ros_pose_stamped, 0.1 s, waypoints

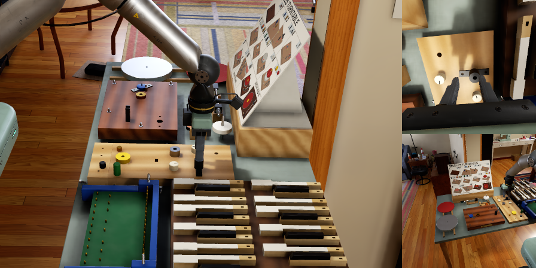R 624 49 835, 0 0 -100, 0 -100 0, 38. Base. Camera 544 -1274 1673, 5 86 -51, 100 -3 5
pose: {position: {x: 0.6243, y: 0.0490, z: 0.8347}, orientation: {x: -1.000, y: 0.001, z: 0.002, w: 0.002}}
gripper: {position: 0.0383}
base: {forward: 0.0000, left: 0.0000, turn_left: 0.000}

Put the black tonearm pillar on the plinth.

pose: {position: {x: 0.6259, y: 0.0390, z: 0.8410}, orientation: {x: -1.000, y: 0.001, z: -0.003, w: -0.001}}
base: {forward: 0.0000, left: -0.0003, turn_left: 0.000}
